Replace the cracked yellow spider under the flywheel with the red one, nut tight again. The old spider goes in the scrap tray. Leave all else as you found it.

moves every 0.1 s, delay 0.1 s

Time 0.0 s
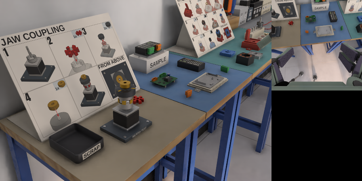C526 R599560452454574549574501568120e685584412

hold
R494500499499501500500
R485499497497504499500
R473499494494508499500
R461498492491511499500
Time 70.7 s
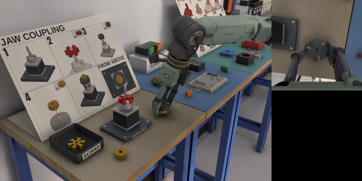C526 R523607448476596516555500583057e618560478

R500482500
R500479500
R500480500
R500488500
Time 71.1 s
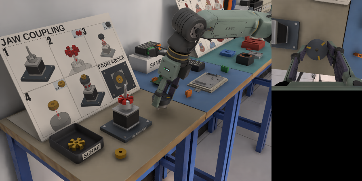C526 R523601448476596516555500583057e618557477

R500495500
hold
hold
R500490500
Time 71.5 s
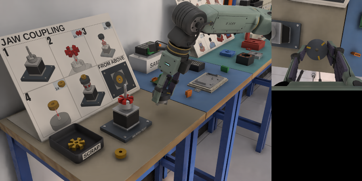C526 R522598448476596516555500583057e618555477

R500479500
R500466500500499500500
R500457500500498500500e495484497
R497452498500497500500
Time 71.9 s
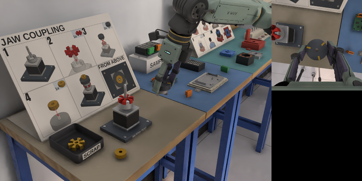C526 R523587448476596516554500584057e617551476

R492453494500496500500
R480460485501495500500
R468474476501495500500
R460486471500495500500
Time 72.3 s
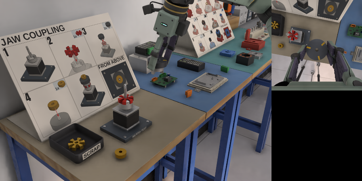C526 R516569443475596514549500587057e610541475

R459493470500495501500
R463498473500495501500e458491495
R469502477500496501500
R480510485
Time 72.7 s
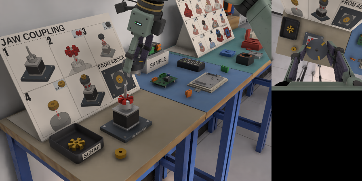C526 R499567431474596512542500591057e590533472

R493517494
R499516499
R500512500
R500508500
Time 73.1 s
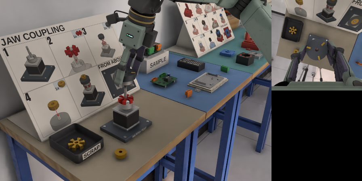C526 R496573428473596512541500591057e584534472

R501507500
R501503500
hold
R500499500
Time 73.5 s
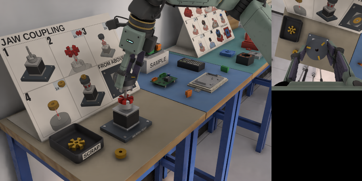C526 R496576428473596512541500591057e584536472

hold
R500500500
R500507499
R501514499
R501515500
R500511500
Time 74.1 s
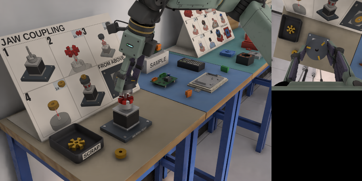C526 R496580428473596512541500591057e584537473

R500509500
R500508500
R501504500
hold
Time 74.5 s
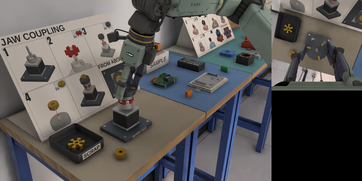C526 R496585428473596512541500591057e584539474

hold
hold
R500502500500500499516
hold
hold
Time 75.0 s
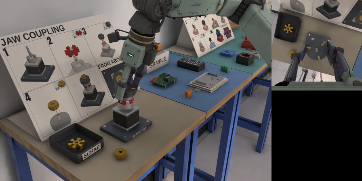C526 R496585428473596512542500591058e585539474

hold
hold
hold
R500495500
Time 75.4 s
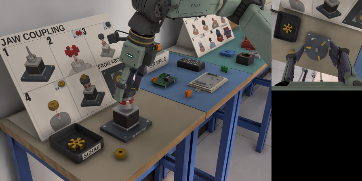C526 R496585428474596512541500591074e584539474

R500487500
R500478496500498500475
R499471490500494498500e491491495
R497475482500489496500
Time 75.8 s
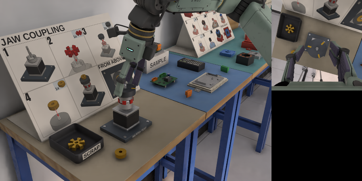C526 R496580427473596512540500592073e584537473

R496487475500486495500
R496498472500484494500
R497502470500483494500
R496504470500483494500
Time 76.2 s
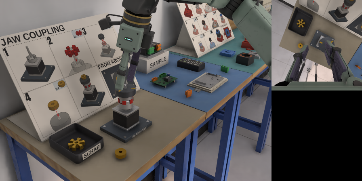C526 R495573418479597507521497598049e575534470

R497507471500483494500
R497511474500483494500
R497515476499483494500
R498520479499484494500
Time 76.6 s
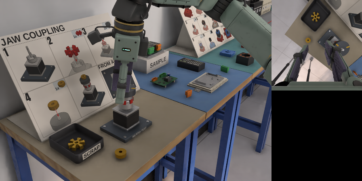C526 R493576405487599503495496600048e564535466

R498527481500483494500
R499532486500484495500
R500538491500486495500e484525500
R500536496500488496500e489524502
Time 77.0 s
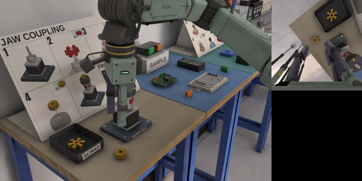C526 R492587397495600501470498595048e555541464

R500527499499492497500
R500515499500496499500
R500507500
R500501500500500500500
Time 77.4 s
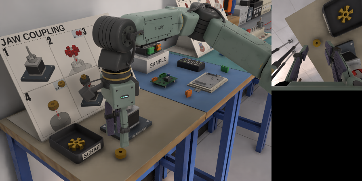C526 R492600396500600500458500591049e551548464

hold
hold
R500507500
R500515500
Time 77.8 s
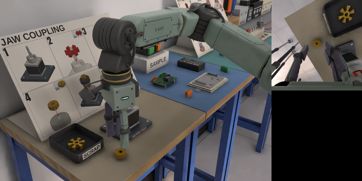C526 R492600396500600500458500591049e551549464

R500521500
R501521500
R501518500
R500513500
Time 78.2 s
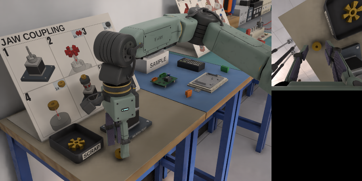C526 R493608396500600500458500591049e551552465

hold
R500501500
R500500500500500500470
hold
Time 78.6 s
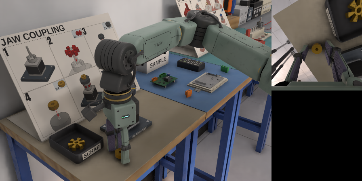C526 R493611396500600500458500591049e551554465

hold
hold
hold
hold
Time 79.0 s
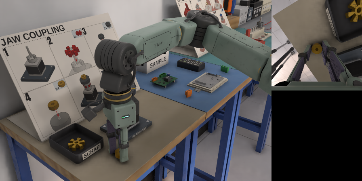C526 R493611396500600500458500591029e551554465

hold
hold
R500498500
R500491500
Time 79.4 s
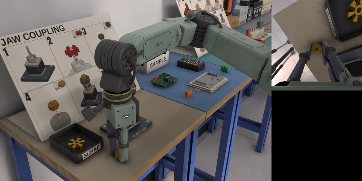C526 R493611396500600500458500591028e551554465

R500483501
R500480500
R500482500
R500490500
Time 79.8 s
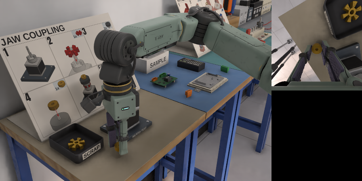C526 R493605396500600500458500591028e551551465

R500496500
hold
hold
R500491500
